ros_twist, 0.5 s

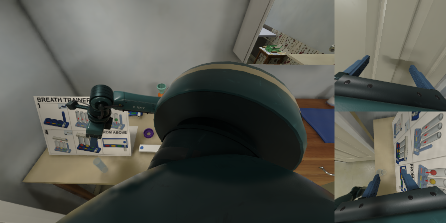R 442 -210 198, 36 24 -90, 54 -84 0, 58. L 318 465 610, 96 27 -7, 27 -96 0, 110. Base. Head -65 46. Camera 64 -73 634, 30 -63 -72, -90 -43 0

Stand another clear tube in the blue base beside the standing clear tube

right_twist: {linear: {x: -0.028, y: 0.103, z: -0.118}, angular: {x: 0.00, y: 0.02, z: 0.13}}
right_gripper: {position: 0.061}
left_twist: {linear: {x: 0.000, y: 0.000, z: 0.000}, angular: {x: 0.00, y: 0.00, z: 0.00}}
left_gripper: {position: 0.110}
cmd_vel: {linear: {x: 0.000, y: 0.000}, angular: {z: 0.000}}
head: {pan: 0.00, tilt: 0.00}
